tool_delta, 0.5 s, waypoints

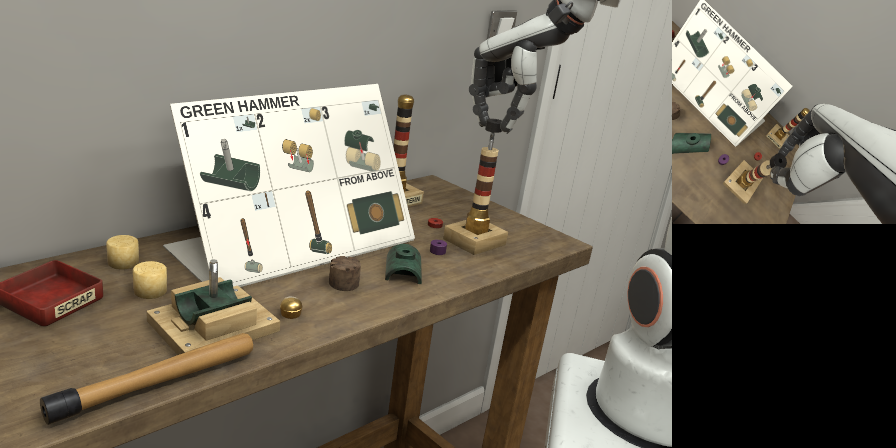R 308 318 1228, 0 100 0, -76 0 66, 10, tips 22 44 177, 22 88 179, 9 63 89, -14 61 79, -31 59 72. Base. Camera 561, 3 41 91, 100 -7 0

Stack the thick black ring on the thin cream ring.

R501501503500500500490t499511497i502488497m500500500r500500500l501499501 B500500500
